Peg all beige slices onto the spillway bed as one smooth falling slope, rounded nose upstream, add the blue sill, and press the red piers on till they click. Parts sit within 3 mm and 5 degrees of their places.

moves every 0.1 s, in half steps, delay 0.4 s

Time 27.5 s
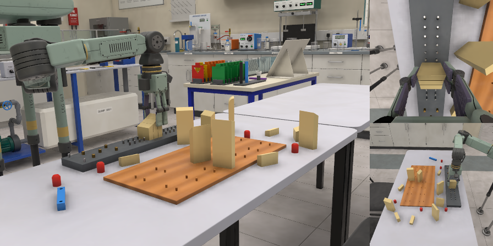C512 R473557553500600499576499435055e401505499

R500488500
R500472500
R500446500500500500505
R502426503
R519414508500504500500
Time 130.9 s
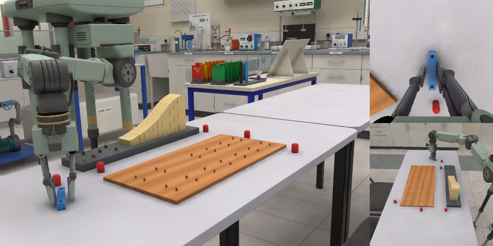C512 R432572439500600499405500470025e397510523

hold
R500488500
R500474503
R499452511500496500500
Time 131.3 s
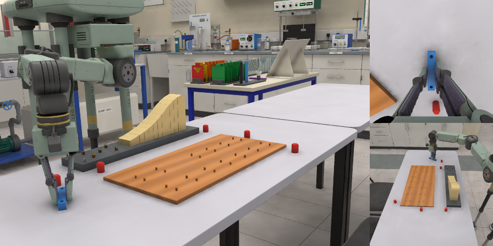C512 R432572439500600499405500470015e397510523

R495436526500490500500
R489432561500480500500
R485444592502472499500
R483460612502468499500
R482474620503464500500
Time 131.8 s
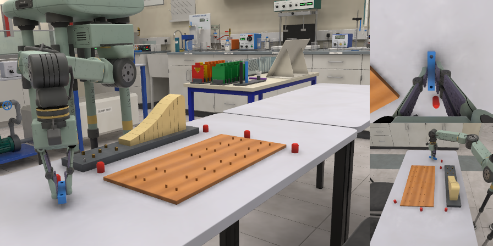C512 R432569439500600499405500470015e396507523

R481486623503462500500
R480494621504462499500
R482506620504466499500
R483516609504472499500
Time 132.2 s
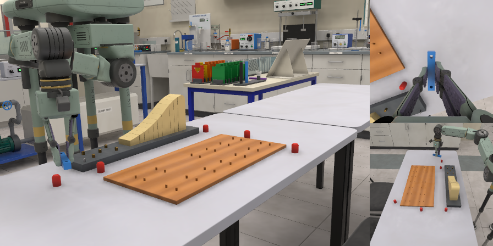C512 R430556454500600498411499455015e382499535

R488528583504480499500
R493534556503486500500
R496536528
R500530510
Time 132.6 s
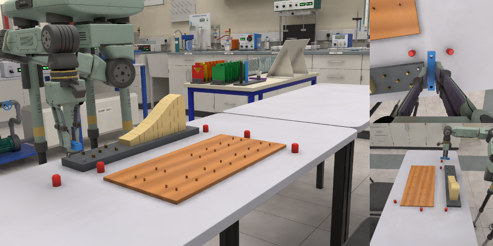C512 R426553479500600498426499433015e367496551

R500518500
hold
R500500500
hold
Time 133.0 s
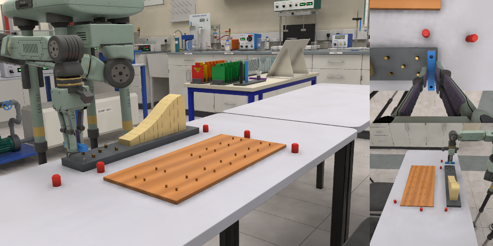C512 R424560495500600499436499424015e360498559

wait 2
R500502500
R499504498
R500508497500500497500
R502510499
R500512500
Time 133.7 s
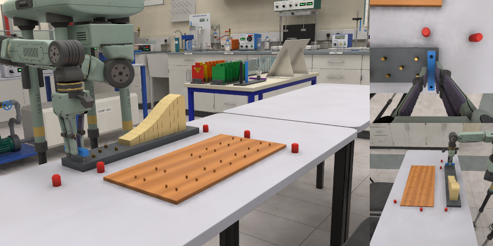C512 R424562495500600500435500424015e360500559

R500512500
R500512500
R500512500
R500510500
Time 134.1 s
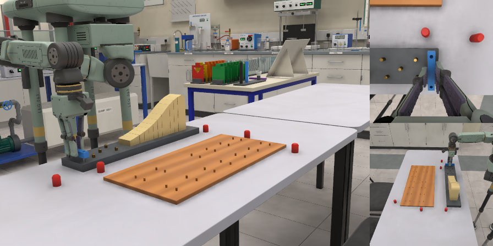C512 R424564495501600500435501424015e360501559

hold
hold
R500500500500500500515
R500500500500500500508
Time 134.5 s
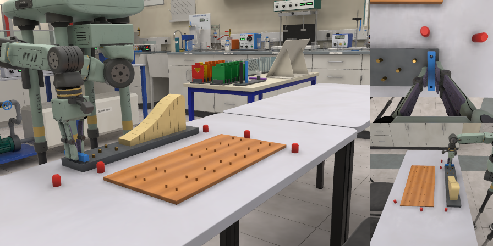C512 R424566495501600500436500424015e360502559

hold
hold
hold
hold
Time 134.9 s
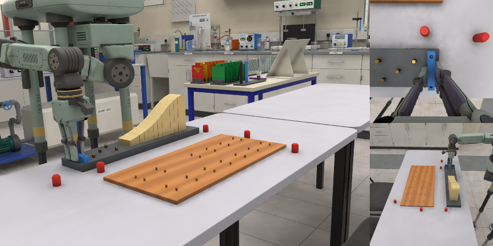C512 R424567495501600500436500424015e360502559

R500488500
R500476500500500500511
R500464500
R503460498
R520466490500496500500
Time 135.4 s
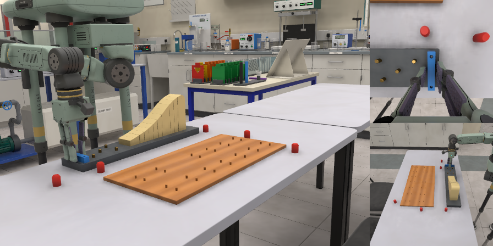C512 R424567495501600500436500424023e360502559

R540480479500494500500
R563492467501490502500
R577502459501486502500
R572514462498486501500
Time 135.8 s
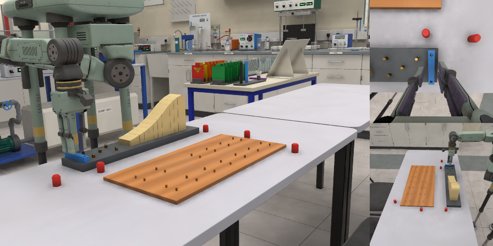C512 R424560495501600500435500424034e360499559

R552524472498490501500
R526526485
R508526494
R500516500499500498500
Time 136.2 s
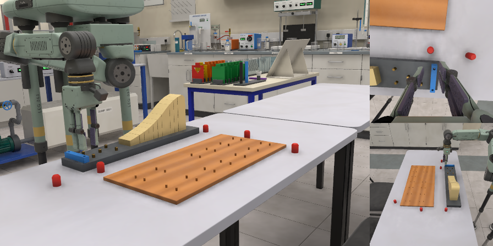C512 R436557488500600501441501419034e368497548

hold
hold
hold
hold
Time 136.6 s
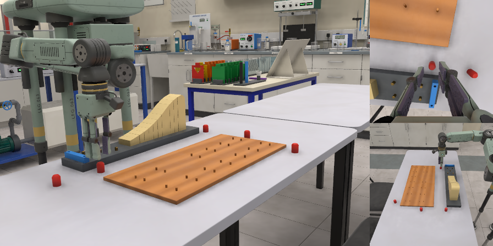C512 R443562484499600500445500417034e373500542

R500506500
R500514500
R500526500
R500534500
R500532500
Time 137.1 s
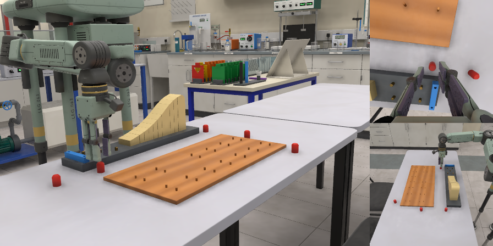C512 R443563485500600500445500417034e373500542

R500522500500500500473
R500514500
R500508500
hold
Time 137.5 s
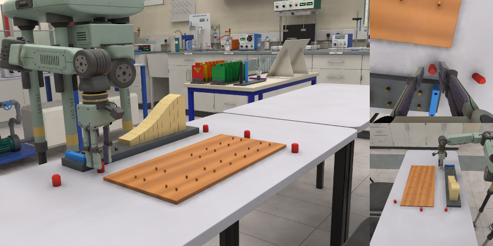C512 R443569485500600500445500417034e373502541

hold
hold
R500490500
R500476500
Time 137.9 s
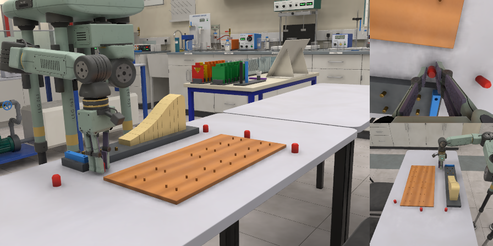C512 R443572485500600500445500417018e373504541

R500456500
R498444501
R497442510
R496452521500498500500
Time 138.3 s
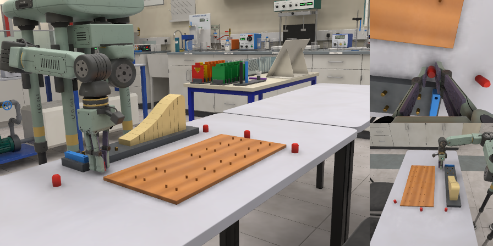C512 R443570485500600500445500417018e373504541

R494466548500494500500
R491476577502490499500
R489486600503488500500e456498551
R486494609503488500500e456500557
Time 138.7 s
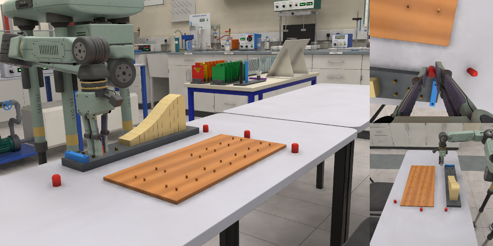C512 R443561485500600500445500417018e373499543

R486506607503488500500
R488512595503488500500
R491522570
R495528542502496499500
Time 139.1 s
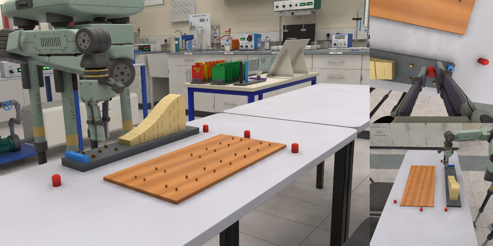C512 R441555503500600499451499413018e367496551

R497530520
R501526507
R501514502
hold
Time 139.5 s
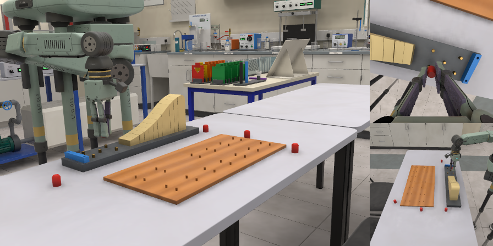C512 R439558520500600500457500410018e359497562

R500500500
hold
hold
R499502498
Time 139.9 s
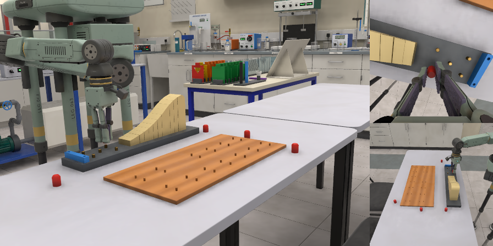C512 R439562522500600500457500409018e358499563

R498506497500500503500
R498510497
R499512498
R500512500
R500512500
R500516500
R500514500
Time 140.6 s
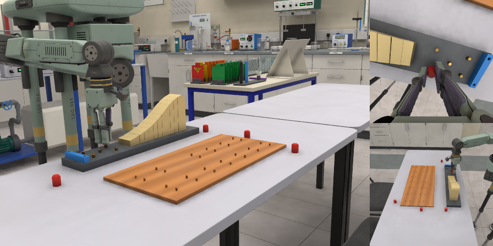C512 R439563522499600500457500409018e358499562

R500508500
hold
hold
R500504500500500500514
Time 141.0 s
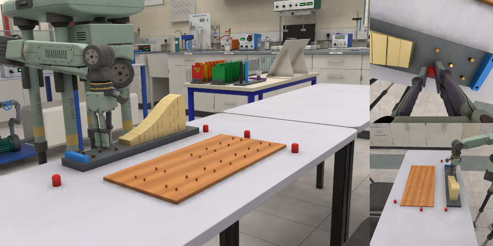C512 R439566522499600500458500409018e358500562

R500500500
hold
hold
hold
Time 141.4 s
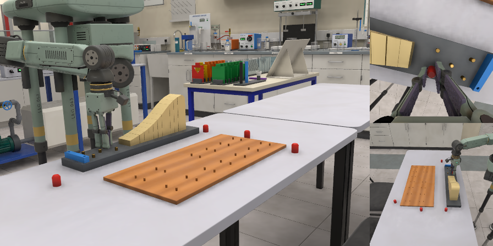C512 R439566522499600500457500409018e358500562

hold
hold
hold
R500488500
